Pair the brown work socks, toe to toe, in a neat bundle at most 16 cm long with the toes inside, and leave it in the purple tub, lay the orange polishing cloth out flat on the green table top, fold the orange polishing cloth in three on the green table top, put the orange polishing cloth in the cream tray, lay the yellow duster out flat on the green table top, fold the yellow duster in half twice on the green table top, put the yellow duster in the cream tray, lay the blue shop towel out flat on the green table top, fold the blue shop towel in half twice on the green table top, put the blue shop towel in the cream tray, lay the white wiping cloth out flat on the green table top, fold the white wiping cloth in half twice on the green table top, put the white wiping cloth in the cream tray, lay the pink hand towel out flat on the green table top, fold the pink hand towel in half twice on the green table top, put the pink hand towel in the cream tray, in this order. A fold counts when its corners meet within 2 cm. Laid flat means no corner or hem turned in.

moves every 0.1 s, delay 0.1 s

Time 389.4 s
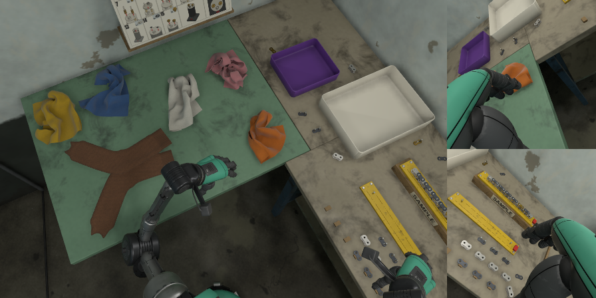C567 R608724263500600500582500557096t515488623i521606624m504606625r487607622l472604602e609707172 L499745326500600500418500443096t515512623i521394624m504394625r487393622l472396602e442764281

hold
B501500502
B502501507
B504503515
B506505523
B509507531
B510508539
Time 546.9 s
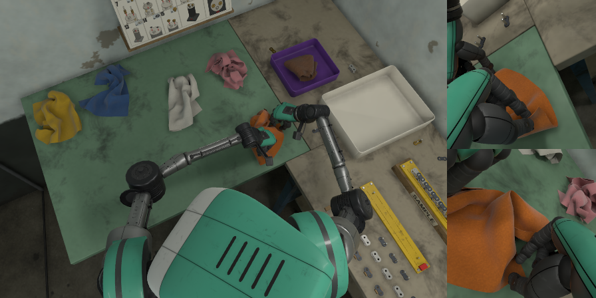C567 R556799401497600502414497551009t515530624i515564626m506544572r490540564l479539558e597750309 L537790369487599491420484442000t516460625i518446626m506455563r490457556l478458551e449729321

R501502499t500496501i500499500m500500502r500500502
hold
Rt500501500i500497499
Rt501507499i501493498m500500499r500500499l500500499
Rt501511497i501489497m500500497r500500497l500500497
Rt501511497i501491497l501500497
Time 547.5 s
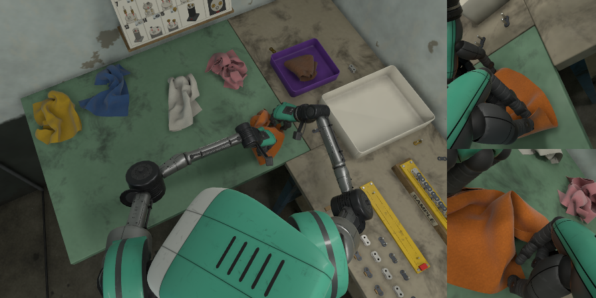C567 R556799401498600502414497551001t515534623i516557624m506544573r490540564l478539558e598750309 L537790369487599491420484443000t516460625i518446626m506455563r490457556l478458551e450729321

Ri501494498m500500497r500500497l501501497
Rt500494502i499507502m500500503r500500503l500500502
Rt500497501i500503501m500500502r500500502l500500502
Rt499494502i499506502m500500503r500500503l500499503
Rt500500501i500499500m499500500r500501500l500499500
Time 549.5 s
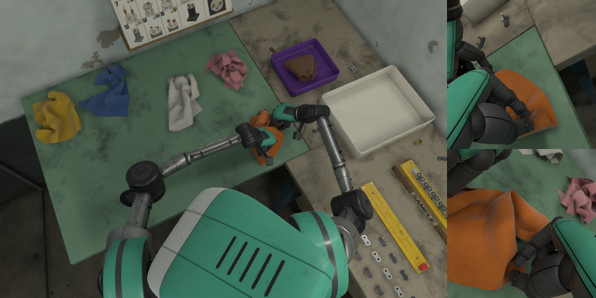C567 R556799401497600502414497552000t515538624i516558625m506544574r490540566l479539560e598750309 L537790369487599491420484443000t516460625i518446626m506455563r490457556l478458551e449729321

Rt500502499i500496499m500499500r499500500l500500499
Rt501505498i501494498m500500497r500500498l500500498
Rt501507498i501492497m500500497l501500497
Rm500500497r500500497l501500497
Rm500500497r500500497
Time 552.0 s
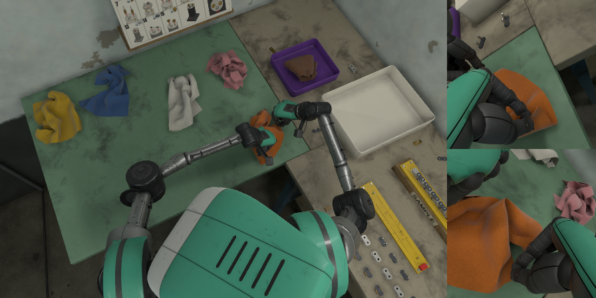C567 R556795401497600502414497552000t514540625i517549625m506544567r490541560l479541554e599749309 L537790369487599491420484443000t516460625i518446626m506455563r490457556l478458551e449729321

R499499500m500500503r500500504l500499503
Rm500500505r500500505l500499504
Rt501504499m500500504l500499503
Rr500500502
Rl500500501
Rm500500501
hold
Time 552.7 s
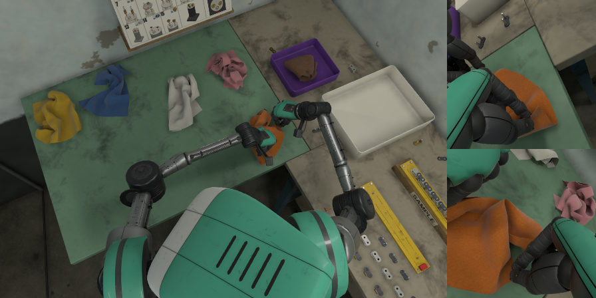C567 R556794401497600502414497552000t514539625i517549625m506544574r491541566l478540559e599749309 L537790369487599491420484443000t516460625i518446626m506455563r490457556l478458551e449729321

Rr500500501
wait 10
R503494499 L498491499502499497500
R506487499 L495481499504499494500
R508483499t501500499i499505501 L493475499505498492500
R508483498t501503499i500502501 L492475499504498492500
R508484498t501498499i499509501 L492474499504498493500
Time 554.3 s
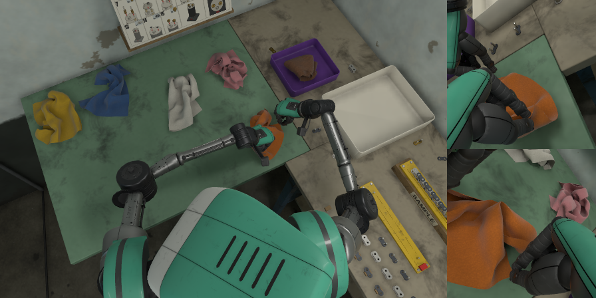C567 R558789400497600502414497552000t515539625i517551625m506544574r491541566l478540559e601747309 L535782369497600497420495440000t516460625i518446626m506455563r490457556l478458551e441729321

R508484498t500502499i499502500 L491474499504498493500
R508485498t500496500i499506500 L491473499505498493500t500485495e477494497
R507486497t500498500i500502500 L490473500505498493500
R506486496500502500500t500492500i499508500 L489471500505496494500
R507486496500505500500t500498500i499502500 L489471499506494495500
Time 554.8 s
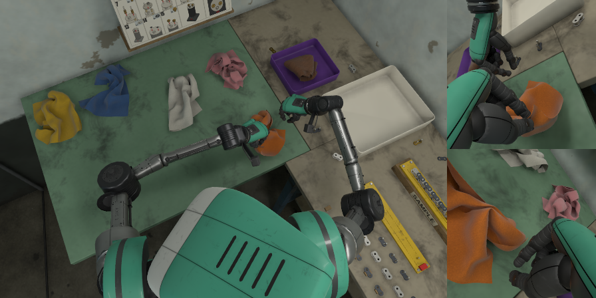C567 R562782399497600502415497552001t515535624i516558626m506544574r491541566l478540559e604745308 L531768370508599506423510437000t516460625i518446626m506455563r490457556l478458551e430726319

R508486495499507500500t500494500i499506500 L488469500507493495500
R507486495499507500500t500498500i500502500 L487468500507492495500
R507486495499507499500t500493500i499507500 L485467501507492496500
R506487495499507499500t500499500i500502500 L484466501507493496500
R506487495499507499500t501494500i500506500 L483465502507493496500
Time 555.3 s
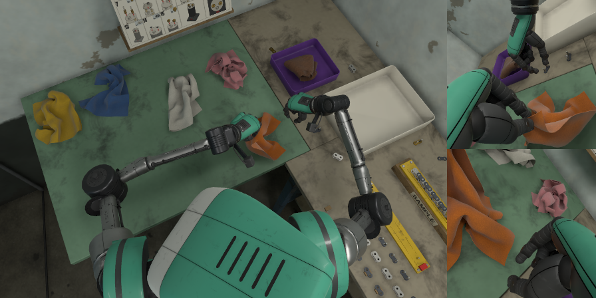C567 R566775397498600501422498562011t515529624i515565626m506544574r491541566l478540559e609743304 L524752370515597520433524429000t516460625i518446626m506455563r490457556l478458551e421725316

R505488495500507500500t500499500i500502500 L482465502507492496500e484490496
R505490495500507499500t500493500i500507500 L482465501507492496500
R505492496499507499500t500498500i500501500 L481466501507493496500
R503494497499507499500t500494500i500506500 L480467501507493496500
R502497498499507500500t500490500i499510500 L479468501507492496500
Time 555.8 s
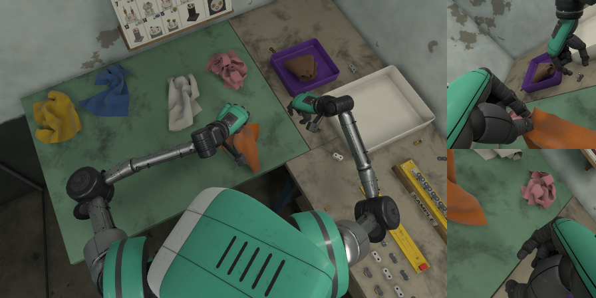C567 R568770395500600500430500572019t515523624i515570626m506544574r491541566l478540559e612741302 L515734371518592534445538425000t516459625i518446626m506455563r490457556l478458551e413721313

Rt500486500i499514500 L478469500508492495500
R501499500500502500500 L476471499509492494500
R500499500 L474472498509492494500
L472472498509491494500e481495486
L470472498509491494500
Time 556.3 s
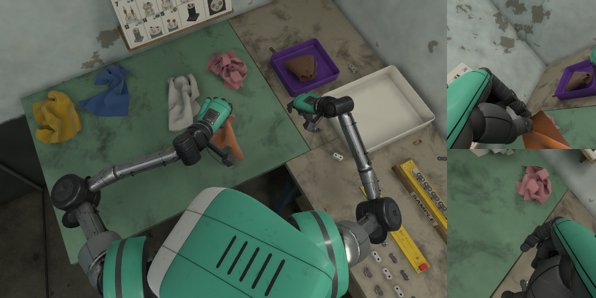C567 R568770394500600500433500574039t515510624i514584626m506544574r491541566l478540559e612741301 L503719371521584550461554426000t515459625i518446626m506455563r490457556l478458551e404719308

L469473497509491494500
L467473496509492494500
L468474496508492494500
L479483497505495496500
L492494499
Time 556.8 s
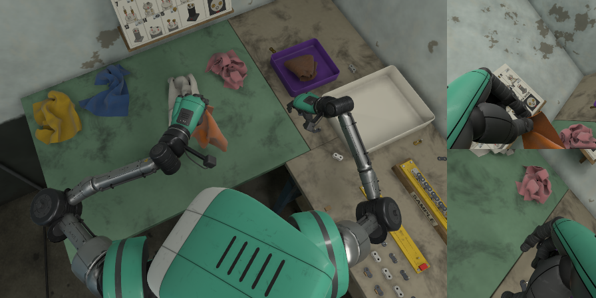C567 R568770394500600500433500574040t515509624i514584626m506544574r491541566l478540559e612741301 L488706370521574564477567430000t515459625i518446626m506455563r490457556l478458551e395718298

hold
hold
hold
hold
hold
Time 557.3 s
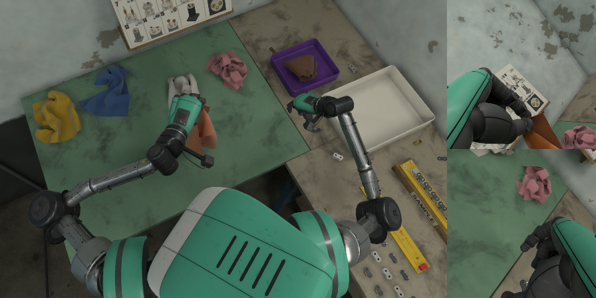C567 R568770394500600500433500574040t515509624i514584626m506544574r491541566l478540559e612741301 L488706370521574564477567430000t515459625i518446626m506455563r490457556l478458551e395718298

hold
hold
hold
hold
hold
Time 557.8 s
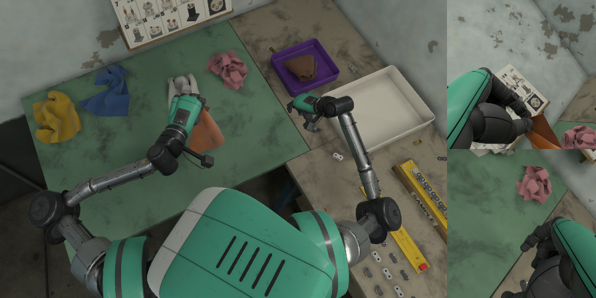C567 R568770394500600500433500574040t515509624i514584626m506544574r491541566l478540559e612741301 L488706370521574564477567430000t515459625i518446626m506455563r490457556l478458551e395718298

hold
hold
hold
hold
hold
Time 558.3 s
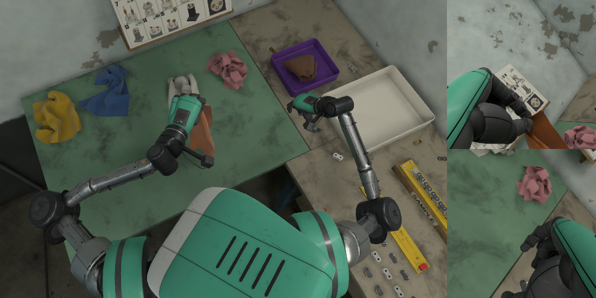C567 R568770394500600500433500574040t515509624i514584626m506544574r491541566l478540559e612741301 L488706370521574564477567430000t515459625i518446626m506455563r490457556l478458551e395718298

B500501501
B498506511
B494516527
B490527545
R495497497 B487535558
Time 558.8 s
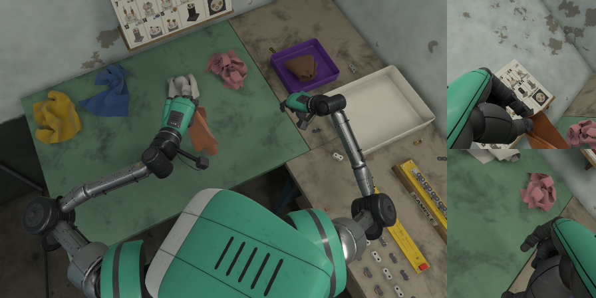C567 R555770396499600500428500570040t515509624i514584626m506544574r491541566l478540559e604741305 L476706367516574565481567428000t515459625i518446626m506455563r490457556l478458551e387718288

L493498496501500499500 B485539567
B484540568
B485536563
B488530552
B492520536
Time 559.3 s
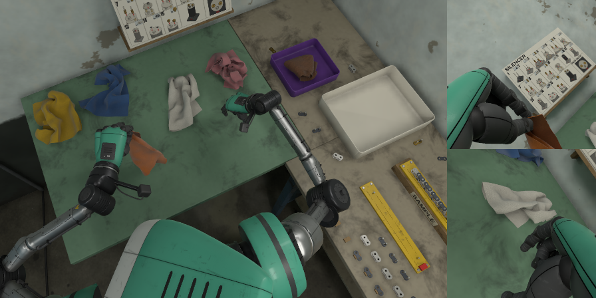C567 R505769391500600500415500553040t515509624i514584626m506544574r491541566l478540559e574741314 L435706345503573568498568427000t515459625i518446626m506455563r490457556l478458551e367718251

B497510517
hold
L504501504
hold
hold
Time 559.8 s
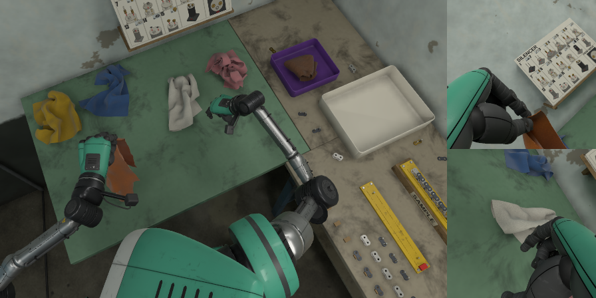C567 R500770391500600500413500550040t515509624i514584626m506544574r491541566l478540559e570741315 L431706343500574568499568426000t515459625i518446626m506455563r490457556l478458551e364718245

hold
hold
hold
hold
hold
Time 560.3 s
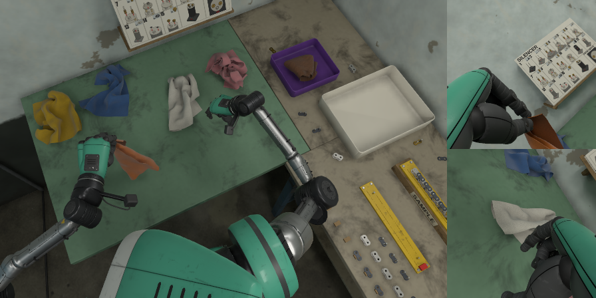C567 R500770390500600500413500550040t515509624i514584626m506544574r491541566l478540559e570741315 L430706343500574568500568426000t515459625i518446626m506455563r490457556l478458551e364718245

hold
hold
R496498496495503505500t500502500i501500500
R493497492491506510500i500499500
R492497490488507513500t500505500i500497500
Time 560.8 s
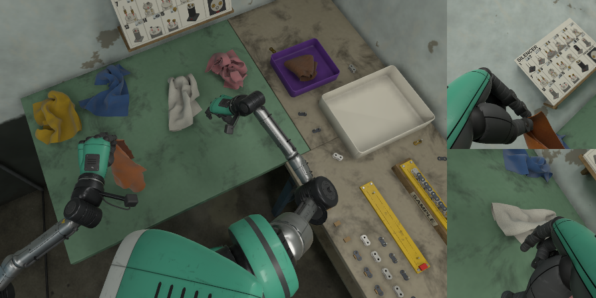C567 R498769389493600494416497554038t515511624i515584626m506544574r491541566l478540559e570742315 L430706342500574568500568426000t515459625i518446626m506455563r490457556l478458551e364718245

R491497489488507513500t500501500i500499500
R491496489488507513500t500503500i500498500
R491497489488507513500t500499500
R491497489488507513500t500503500i500496500r500500499
R491498489488507513500t500499500i500499500r499500500
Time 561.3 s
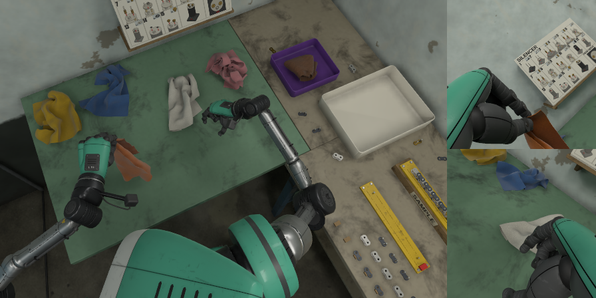C567 R493767382470592476424492565034t515513624i515581626m506544574r491541566l478540559e569746311 L430706342500574568500568426000t515459625i518446626m506455563r490457556l478458551e364718245

R491497489488507513500
R491498489488507513500t500499500i500500499
R491498489488507513500t500501500
R491498488488507514500t500501500i500499500
R491499487488507513500t501505500i501495500m500500499r500500499
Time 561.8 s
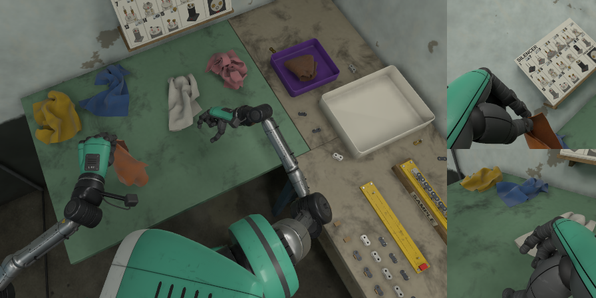C567 R487766376446576463435490575033t515514624i515580625m506544574r490540566l478540559e567752304 L430706342500574568500568426000t515459625i518446626m506455563r490457556l478458551e364718245

R491499487488507513500t500502500i500499500m500500501r501500500
R491498488487507513500t500504500i500497500m499500500
R491498488487507513500t499500500i500501500m500500501
R491498488488507513500t500499500
R490499488488507513500t500499500i500501500
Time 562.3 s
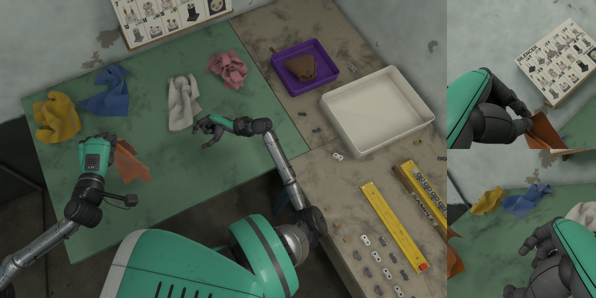C567 R482764370427553457447495584029t515516624i515577625m506544575r491540566l478540559e565758296 L430706342500574568500568426000t515459625i518446626m506455563r490457556l478458551e364718245

R490499488488507513500
R490499488489507513500t500501500i500499500
R494499492493504508500
R498499497497502503500
hold
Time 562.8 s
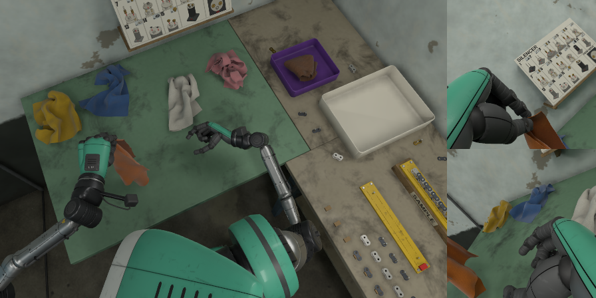C567 R478763365416534458455500589029t515517624i515577625m506544575r491540566l478540559e562763288 L430706342500574568500568426000t515459625i518446626m506455563r490457556l478458551e364718245

hold
hold
hold
hold
hold
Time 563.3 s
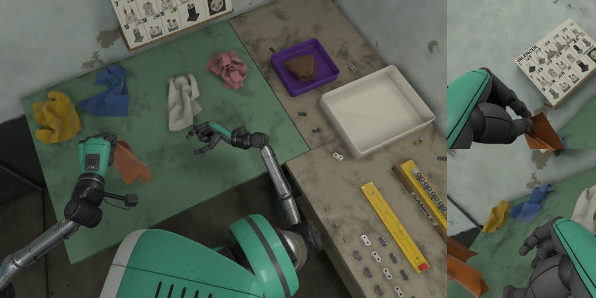C567 R478763365416534458455500589029t515517624i515577625m506544575r491540566l478540559e562763288 L430706342500574568500568426000t515459625i518446626m506455563r490457556l478458551e364718245

hold
hold
hold
hold
hold
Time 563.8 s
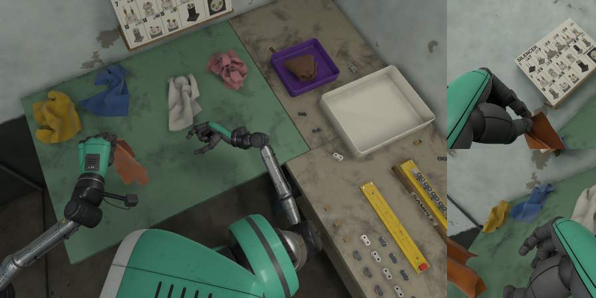C567 R478763365416534458455500589029t515517624i515577625m506544575r491540566l478540559e562763288 L430706342500574568500568426000t515459625i518446626m506455563r490457556l478458551e364718245

hold
hold
hold
hold
hold
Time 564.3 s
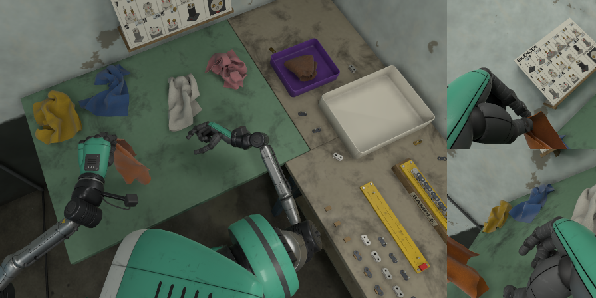C567 R478763365416534458455500589029t515517624i515577625m506544575r491540566l478540559e562763288 L430706342500574568500568426000t515459625i518446626m506455563r490457556l478458551e364718245

hold
hold
hold
hold
hold
hold
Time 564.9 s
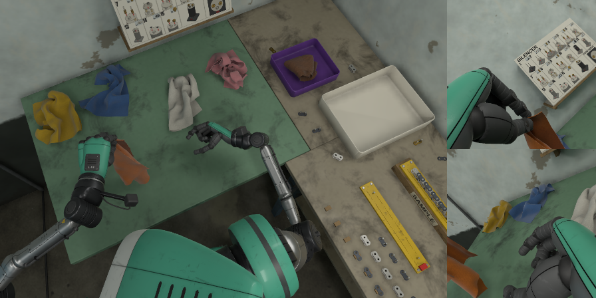C567 R478763365416534458455500589029t515517624i515577625m506544575r491540566l478540559e562763288 L430706342500574568500568426000t515459625i518446626m506455563r490457556l478458551e364718245

hold
hold
hold
hold
hold
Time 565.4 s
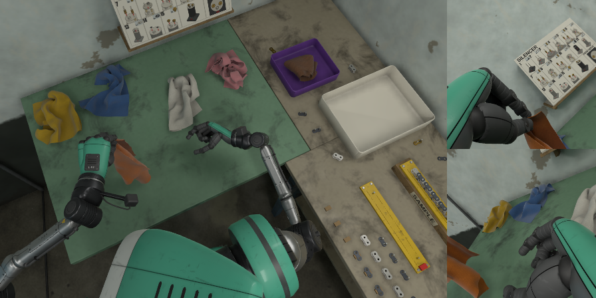C567 R478763365416534458455500589029t515517624i515577625m506544575r491540566l478540559e562763288 L430706342500574568500568426000t515459625i518446626m506455563r490457556l478458551e364718245

hold
hold
hold
hold
hold
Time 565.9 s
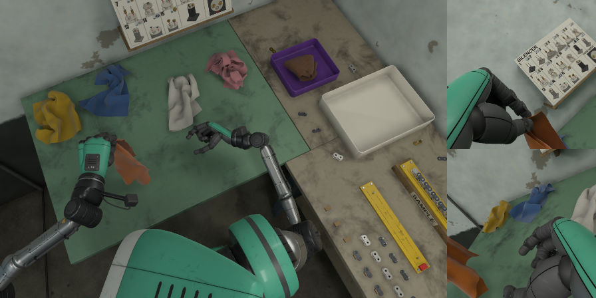C567 R478763365416534458455500589029t515517624i515577625m506544575r491540566l478540559e562763288 L430706342500574568500568426000t515459625i518446626m506455563r490457556l478458551e364718245

hold
hold
hold
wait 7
R489501498500503501500t500502500i500498500m500500499
R479503496500507501500t500507499i500494499m500500498r499500499l501500499
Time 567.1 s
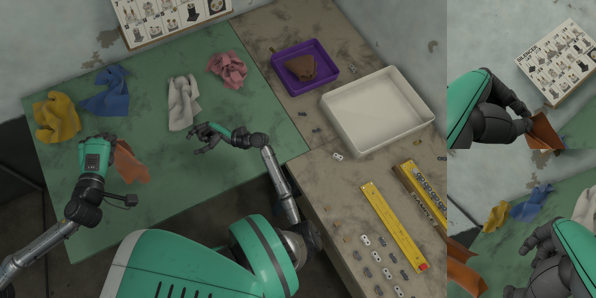C567 R477763365415534459456500590028t515517624i515576625m506544575r491540566l478540559e562763287 L430706342500574568500568426000t515459625i518446626m506455563r490457556l478458551e364718245

R472503495500509501500t500502500i500499500m500500499r499500500l501500501
R472502495500509501500t500505500i500495500m500500499r500500499l500500499
R473502495500509501500t500499501i500501501m500500501r500500501l500500501
R474503495500509501500i500500501
R473503496500509501500t500499500i500501500
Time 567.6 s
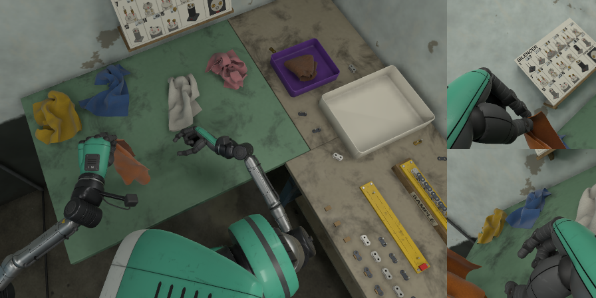C567 R463765363409532472471499596023t515521625i515573626m506544574r490540566l479539559e556767282 L430706342500574568500568426000t515459625i518446626m506455563r490457556l478458551e364718245

R473503496500509501500i500499500
R473503496500509501500
R473503496500509501500t500501500
R472503496500510501500i500499500e476508487
R473503496500510501500t500502500i500498500e478506489
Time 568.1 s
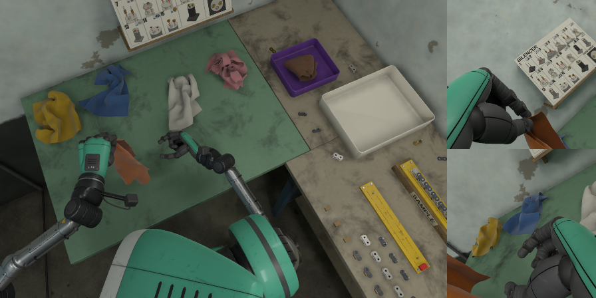C567 R449766362406530487486499599022t515522625i515572626m506544574r490540566l479540560e546771277 L430706342500574568500568426000t515459625i518446626m506455563r490457556l478458551e364718245

R473503495500509501500t500505499i500494499r500500499l500500499e477505489
R475503496500508501500t500501500i500499500l500499500e476504488
R483502497500506501500
hold
hold
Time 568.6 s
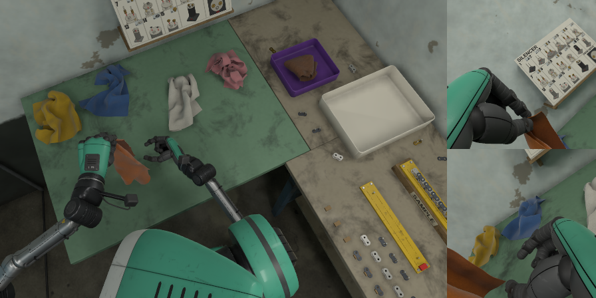C567 R439767361404529498497499600019t515523624i515571626m506544574r490540566l478539560e536772272 L430706342500574568500568426000t515459625i518446626m506455563r490457556l478458551e364718245

hold
hold
R497500503500492500500t500501500i499499500r500500501
R495500506500485500500
R495500510500482500500i500499500
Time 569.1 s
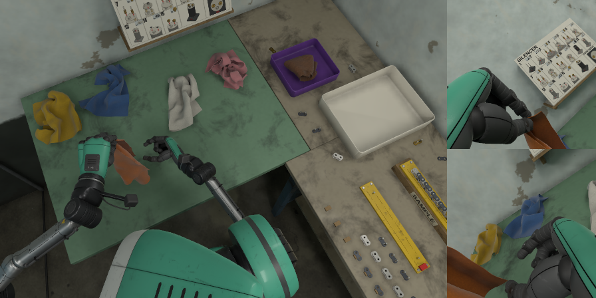C567 R438767361405529489488499599018t515524624i515570626m506544574r490540566l478539560e541771280 L430706342500574568500568426000t515459625i518446626m506455563r490457556l478458551e364718245

R495501510499482500500t500501500i500498500
R494501509500481500500i500499500
R494500507500481500500t500501500i500498500
R494500505500481500500i500499500
R493500503500481500500t500501500
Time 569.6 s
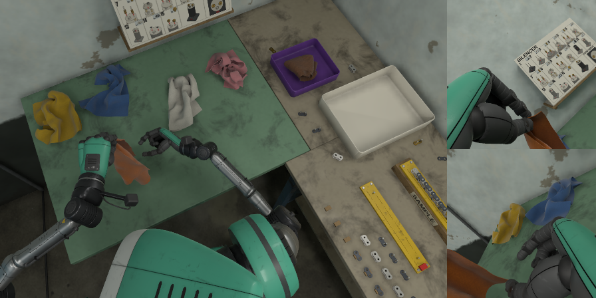C567 R435768364413528459457500590016t515525625i515568626m506544574r490540566l478539560e546764301 L430706342500574568500568426000t515459625i518446626m506455563r490457556l478458551e364718245

R492500503500482500500
R492500502500483500500
R493501499500489500500
R493501496500495500500
R493502495
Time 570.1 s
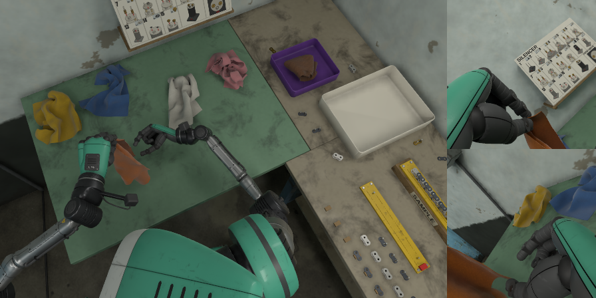C567 R432769363425528440438499578016t515525625i515568626m506544574r490540566l478539560e538761309 L430706343500574568500568426000t515459625i518446626m506455563r490457556l478458551e364718245

R492502494
R491503493
R490504492
R490504492
R491504491
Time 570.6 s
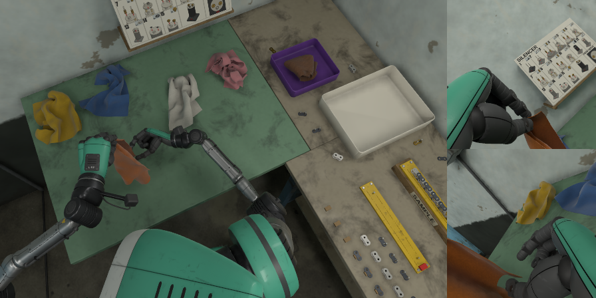C567 R427770360425528440438499578016t515525625i515568626m506544574r490540566l478539560e536762308 L430706342500574568500568426000t515459625i518446626m506455563r490457556l478458551e364718245

R494502493
hold
hold
hold
hold
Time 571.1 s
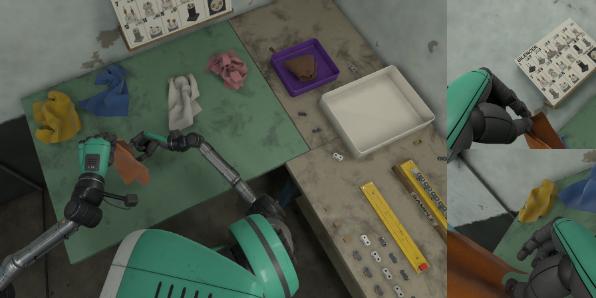C567 R426771358425528440438499578016t515525625i515568626m506544574r490540566l478539560e535762307 L430706342500574568500568426000t515459625i518446626m506455563r490457556l478458551e364718245

hold
Rt500502500i500497500
Rt500503499i500495499r500500499
Rt500501500i500497500
Rt500502499i500497499
Rt500506499i501494499m500500498r500500498l501501498
Rt500503500i500498500m499500500r500500501l500501500
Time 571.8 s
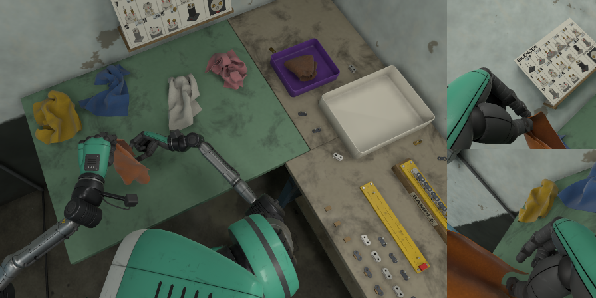C567 R426771358425528440438499578010t515528624i515564625m506544574r490540566l478539560e535762307 L430706342500574568500568426000t515459625i518446626m506455563r490457556l478458551e364718245

Rt500500501i500499500r500500501
Ri500501501m500500501l500500501
Rt500501500i500499500
Rt500506498i500494498m500500499r500500498l501500499
Rt500504500i500498500m500500501r500499500l501500500
Rt500502500i500498500m500500501r500500499
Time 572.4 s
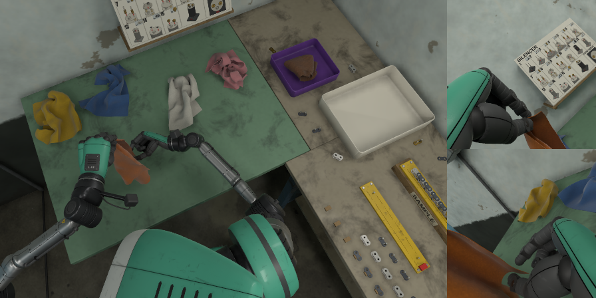C567 R426771358425528440438499578002t515534623i516558624m506544574r490540565l479539559e535762307 L430706342500574568500568426000t515459625i518446626m506455563r490457556l478458551e364718245

Rt501505499i501495499m500500498r500501498l500500499
Rt500499500i500501500m500500499r500500501l500500501
Rt500502500i500499500r500500501l500499500
Rt499497501i499503501m500500502l500500501
Rt500499500m500500501
Rt500504499i500497499m500500499r500500499l500500499
Rt500502500i500499500m500500501r500500501l501500500
